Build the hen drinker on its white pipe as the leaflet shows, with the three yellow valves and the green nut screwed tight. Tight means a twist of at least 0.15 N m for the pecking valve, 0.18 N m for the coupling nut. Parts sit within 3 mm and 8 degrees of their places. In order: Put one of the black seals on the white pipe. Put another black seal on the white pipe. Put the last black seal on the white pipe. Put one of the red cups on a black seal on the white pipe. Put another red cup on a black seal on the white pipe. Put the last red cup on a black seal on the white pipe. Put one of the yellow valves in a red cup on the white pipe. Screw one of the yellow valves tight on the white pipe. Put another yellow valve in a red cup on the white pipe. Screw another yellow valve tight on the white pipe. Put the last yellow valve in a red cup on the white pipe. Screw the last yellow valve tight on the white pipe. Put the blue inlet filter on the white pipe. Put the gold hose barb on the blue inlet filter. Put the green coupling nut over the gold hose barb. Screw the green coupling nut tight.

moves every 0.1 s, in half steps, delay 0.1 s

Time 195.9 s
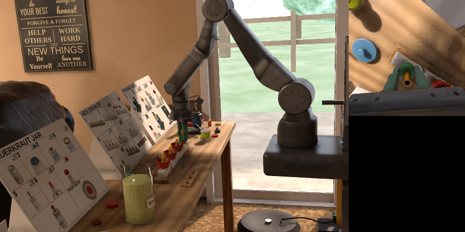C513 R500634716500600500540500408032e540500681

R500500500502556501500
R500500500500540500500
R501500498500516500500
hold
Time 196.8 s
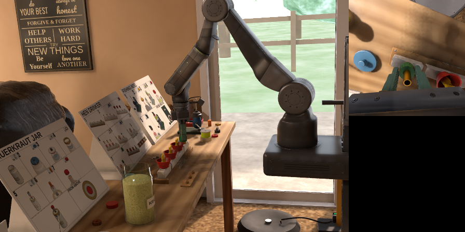C513 R500634716500600500514500401046e540500681

R501492498
R501466498
R503438500
R508422499
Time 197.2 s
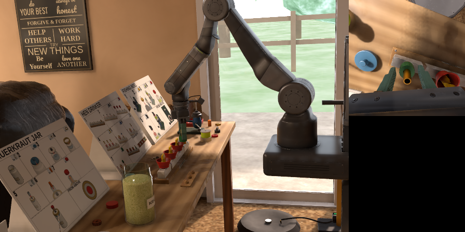C513 R500631716500600500514500401048e542498680

R514418498
R532426492
R552440485
R560454481
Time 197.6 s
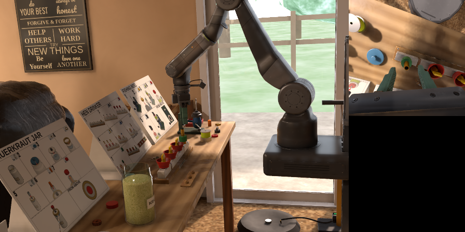C513 R503615715500600500514500401048e554489675

R558468482
R544480486
R529486492
R515492497
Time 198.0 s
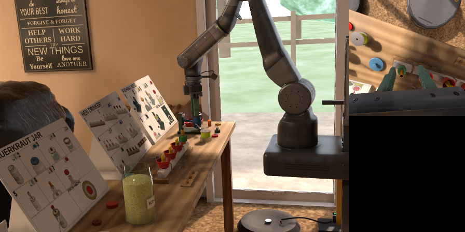C513 R515607712500600500514500401048e566483671

hold
R501500498
hold
hold
